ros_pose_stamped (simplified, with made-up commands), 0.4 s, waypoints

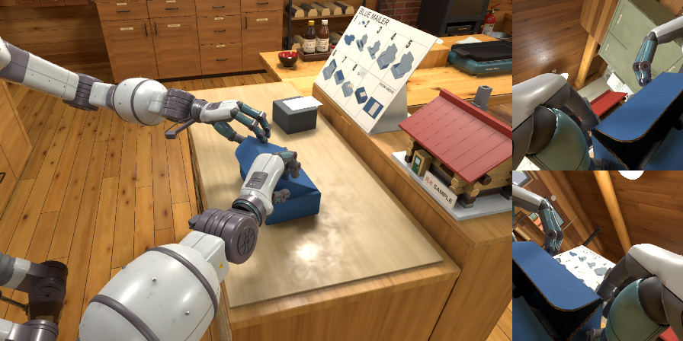R 771 -140 897, 63 46 -62, 37 53 77, 26, tips 20 35 153, 30 82 155, 6 80 154. L 760 55 897, 68 -40 -61, -42 47 -77, 27, tips 21 -34 153, 30 -82 155, 5 -81 155. Base. Camera 538 -760 1388, 21 79 -57, 96 -26 -1
right_pose: {position: {x: 0.7708, y: -0.1402, z: 0.8973}, orientation: {x: 0.321, y: 0.841, z: 0.366, w: 0.238}}
right_gripper: {position: 0.0262}
right_thumb: {thumb_x: 0.0205, thumb_y: 0.0346, thumb_z: 0.1534}
right_index: {index_x: 0.0299, index_y: 0.0820, index_z: 0.1547}
right_middle: {middle_x: 0.0060, middle_y: 0.0804, middle_z: 0.1540}
left_pose: {position: {x: 0.7598, y: 0.0550, z: 0.8975}, orientation: {x: -0.366, y: 0.820, z: -0.359, w: 0.253}}
left_gripper: {position: 0.0270}
left_thumb: {thumb_x: 0.0211, thumb_y: -0.0342, thumb_z: 0.1531}
left_index: {index_x: 0.0298, index_y: -0.0817, index_z: 0.1547}
left_middle: {middle_x: 0.0054, middle_y: -0.0814, middle_z: 0.1545}
base: {forward: 0.0000, left: 0.0000, turn_left: 0.000}

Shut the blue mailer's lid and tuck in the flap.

right_pose: {position: {x: 0.7701, y: -0.1470, z: 0.9067}, orientation: {x: 0.321, y: 0.840, z: 0.366, w: 0.237}}
right_gripper: {position: 0.0270}
right_thumb: {thumb_x: 0.0204, thumb_y: 0.0335, thumb_z: 0.1533}
right_index: {index_x: 0.0299, index_y: 0.0830, index_z: 0.1547}
right_middle: {middle_x: 0.0061, middle_y: 0.0798, middle_z: 0.1541}
left_pose: {position: {x: 0.7610, y: 0.0543, z: 0.8982}, orientation: {x: -0.368, y: 0.823, z: -0.356, w: 0.248}}
left_gripper: {position: 0.0252}
left_thumb: {thumb_x: 0.0215, thumb_y: -0.0348, thumb_z: 0.1530}
left_index: {index_x: 0.0299, index_y: -0.0813, index_z: 0.1548}
base: {forward: 0.0000, left: 0.0002, turn_left: 0.000}
